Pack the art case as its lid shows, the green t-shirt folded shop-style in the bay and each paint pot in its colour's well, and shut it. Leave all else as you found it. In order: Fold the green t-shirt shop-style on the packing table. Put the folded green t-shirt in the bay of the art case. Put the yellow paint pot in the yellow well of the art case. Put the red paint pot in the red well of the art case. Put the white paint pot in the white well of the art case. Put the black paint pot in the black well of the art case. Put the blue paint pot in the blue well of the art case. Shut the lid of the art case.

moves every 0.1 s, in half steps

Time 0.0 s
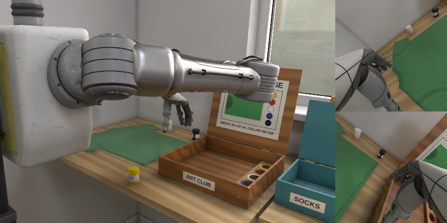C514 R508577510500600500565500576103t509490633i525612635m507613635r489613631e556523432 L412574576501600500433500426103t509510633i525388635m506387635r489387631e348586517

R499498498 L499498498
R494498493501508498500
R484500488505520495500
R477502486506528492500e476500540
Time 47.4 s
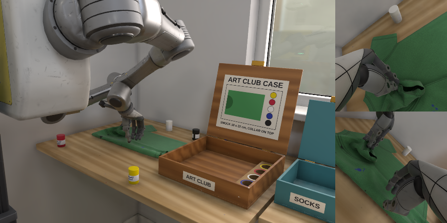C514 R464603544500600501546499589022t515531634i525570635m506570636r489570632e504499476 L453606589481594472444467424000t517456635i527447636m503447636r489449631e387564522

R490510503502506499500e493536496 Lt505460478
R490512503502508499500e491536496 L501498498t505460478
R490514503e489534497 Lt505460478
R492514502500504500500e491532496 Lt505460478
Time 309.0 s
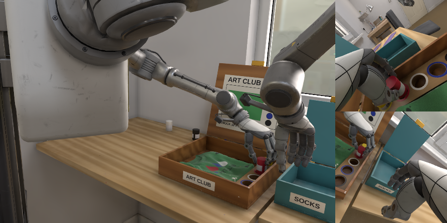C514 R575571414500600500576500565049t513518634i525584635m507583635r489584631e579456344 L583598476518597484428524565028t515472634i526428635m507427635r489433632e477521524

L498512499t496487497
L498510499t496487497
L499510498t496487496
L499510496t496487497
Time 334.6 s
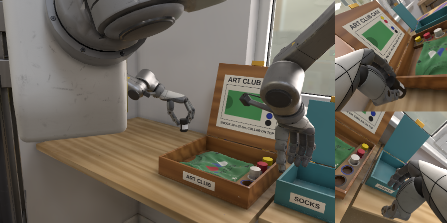C514 R575571414500600500576500565049t513518634i525584635m507583635r489584631e579456344 L520581534530596498405530508028t515471634i524428635m506426635r489431632e401501529

L506494403498522501500t501486497
L510496402498522501500t501486497
L517496404498522501500t501486497
L522494407500522500500t501486496
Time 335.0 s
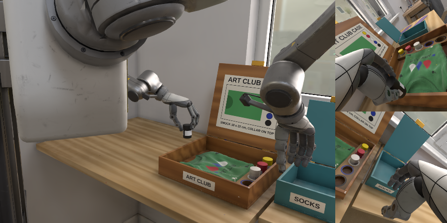C514 R575571414500600500576500565049t513518634i525584635m507583635r489584631e579456344 L522580513528596493407529523028t515471634i524428635m506425635r489431632e404503530

L525494410500520500500t501486496
L528496413498520501500t501487497i500506499
L533498416498520499500t501487497
L537500415499518498500t501486496
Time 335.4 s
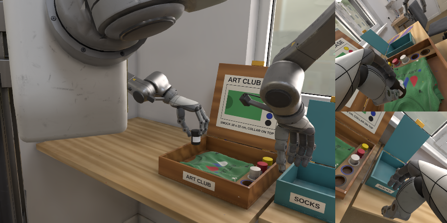C514 R575571414500600500576500565049t513518634i525584635m507583635r489584631e579456344 L528580494527596489411529536028t515471634i525428635m506425635r489431632e412508531

L540500414500518500500t501486496
L542500413498518501500t501487497
L545500415498518501500t501488497
L547498416500518500500t501487497
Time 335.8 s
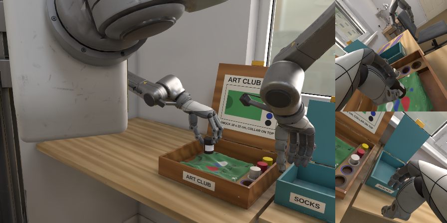C514 R575571414500600500576500565049t513518634i525584635m507583635r489584631e579456344 L537581476525596485417529548028t515471634i525428635m506425635r489432632e426518532

L548500418500518500500t501487497
L546502419499516498500
L547506423499516498500
L548510426500516500500
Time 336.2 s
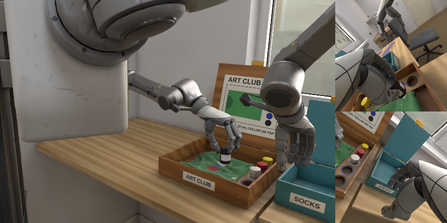C514 R575571414500600500576500565049t513518634i525584635m507583635r489584631e579456345 L548582459523596482424529558028t515471634i525428635m506425635r489432632e443527529

L546520427500514500500
L541530432500510500500
L527534455500506500500
L509536481
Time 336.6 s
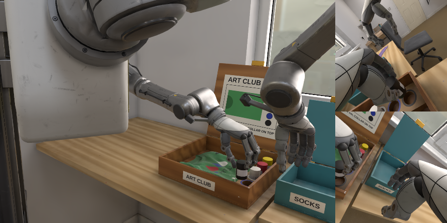C514 R575571414500600500576500565049t513518634i525584635m507583635r489584631e579456345 L556588445521596481429529564028t515471634i525428635m506425635r489432632e457535524

L498532494499500498500
L495526497
L498518499
L499510498
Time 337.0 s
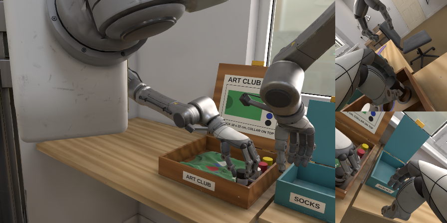C514 R575571414500600500576499565049t513518634i525584635m507583635r489584631e579456344 L556595445522596480429529564028t515471634i525428635m506425635r489432632e456538522

L499504498
hold
hold
hold
L497498497
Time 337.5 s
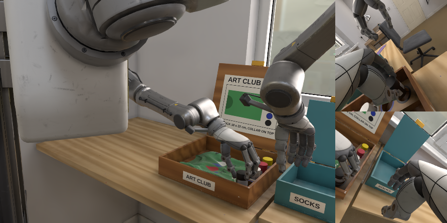C514 R575571414500600500576500565049t513518634i525584635m507583635r489584631e579456344 L556595445522596480429529564028t515471634i525428635m506425635r489432632e456539521

L495500495
L495502497
L498504499
L498506499
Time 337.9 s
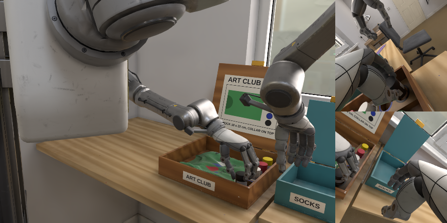C514 R575571414500600500576500565049t513518634i525584635m507583635r489584631e579456344 L556596445522596480429529564028t515471634i525428635m506425635r489432632e456539521

L499510496
L499512496
L499512498
L498512499
